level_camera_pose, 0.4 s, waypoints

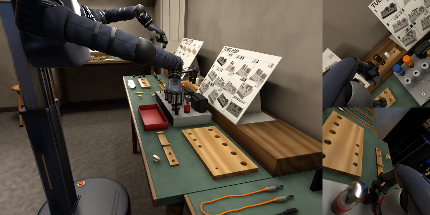R 69 363 868, -1 99 -10, -13 -11 -99, 7, tips 8 35 123, 25 61 125, 5 53 123, -10 41 57, -21 40 52. L -16 133 1246, 0 100 0, -100 0 -6, 31, tips 15 -24 124, 24 -69 125, 6 -70 125, -10 -40 66, -21 -39 59. Base. Camera 450, 0 38 92, 100 0 0
R517591467499599490487489401007t500500500i500500500m500500500r500500500l500500500 L496533562500600500400500494031t500500500i500500500m500500500r500500500l500500500 B500500500

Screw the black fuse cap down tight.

R518590467499599490485490402019t499494500i500503499m500511502r500500501l500499501 Lm500499500
